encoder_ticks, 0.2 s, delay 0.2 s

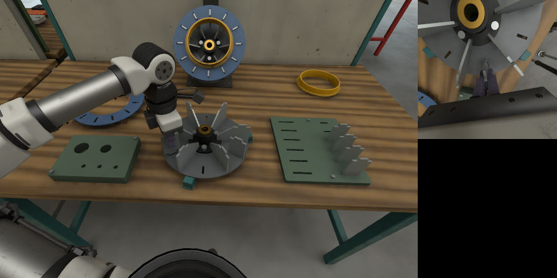R joints -60 102 78 121 74 94 14, 638 -16 82, 0 0 -100, -97 -22 0, 5. Torso joints 549. Base. Camera 247 -20 500, 66 -18 -73, -26 -97 0
1362,3204,2931,3428,2886,3118,2210,5,549,0,0,2048

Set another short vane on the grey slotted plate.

1359,3203,2933,3431,2888,3117,2210,0,549,0,0,2048
